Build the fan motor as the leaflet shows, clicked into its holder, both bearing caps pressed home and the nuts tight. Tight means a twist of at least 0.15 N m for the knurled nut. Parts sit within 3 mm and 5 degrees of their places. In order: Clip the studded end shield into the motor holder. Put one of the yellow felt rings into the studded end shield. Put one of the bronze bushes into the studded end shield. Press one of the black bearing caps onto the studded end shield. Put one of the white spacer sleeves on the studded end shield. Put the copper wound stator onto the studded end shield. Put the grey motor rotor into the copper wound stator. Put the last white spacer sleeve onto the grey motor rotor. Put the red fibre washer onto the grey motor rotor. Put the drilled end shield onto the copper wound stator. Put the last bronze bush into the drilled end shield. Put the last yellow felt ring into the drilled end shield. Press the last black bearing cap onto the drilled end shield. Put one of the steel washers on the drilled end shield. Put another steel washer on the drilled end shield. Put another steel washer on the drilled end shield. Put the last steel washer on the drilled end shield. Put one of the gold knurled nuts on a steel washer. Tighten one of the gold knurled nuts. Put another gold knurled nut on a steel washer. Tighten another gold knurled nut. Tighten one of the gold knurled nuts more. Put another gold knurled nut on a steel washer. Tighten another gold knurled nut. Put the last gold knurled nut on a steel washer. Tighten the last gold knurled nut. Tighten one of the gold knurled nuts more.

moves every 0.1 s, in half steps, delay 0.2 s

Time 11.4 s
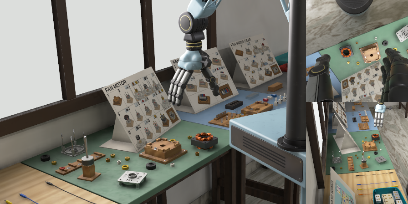C517 R534620662500600500410500457152t500408676i530590678m500590678r470590678e589470599

hold
R502500499
R504500500 B500500501
B501500503
R504500500 B502500505
R506500499500502500500 B502500506
R511500500 B502500507
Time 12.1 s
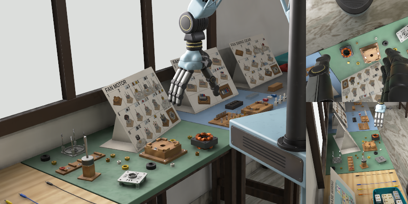C517 R534620662500600500410500457152t500408676i530590678m500590678r470590678e588470599

R513498500500502500500 B503500508
R516500501500502500500 B504500509
R517500503500504500500 B504500511
R521500503500504500500 B504500512
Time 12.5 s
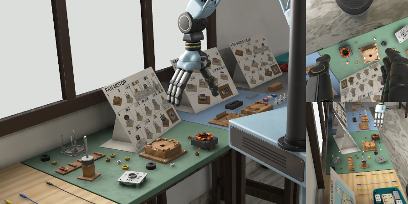C517 R533620661500600500410500456152t500408676i530590678m500590678r470590678e587469599

R523498503500504500500 B505500513
R526500504500504500500 B506500514
R528500505500506500500 B506500515
R533500505500506500500 B506500516
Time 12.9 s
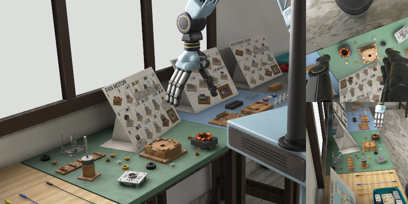C517 R532620660500600500411500455152t500408676i530590678m500590678r470590678e586468599

R536500506500506500500 B506500518
R536500508500506500500 B507500519
R536500508499506498500 B507500519
R539500509499506498500 B508500520
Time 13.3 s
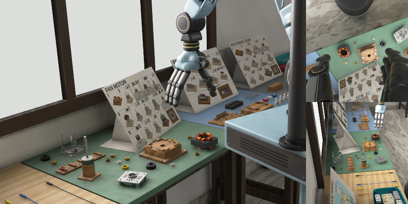C517 R531620659500600500411500455152t500408676i530590678m500590678r470590678e584467599

R544500509500508500500 B508500521
R544500511500508500500 B508500522
R546500510500508500500 B508500522
R548500509500508500500 B509500523
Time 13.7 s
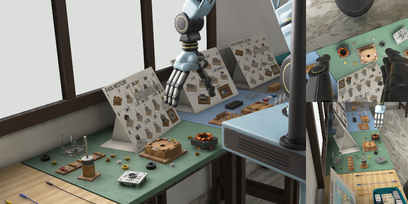C517 R530620659500600500411500454152t500408676i530590678m500590678r470590678e582466599

R549500511500510500500 B509500524
R550498513500510500500 B509500524
R551498512500508500500 B509500524
R554500513499510498500 B509500525
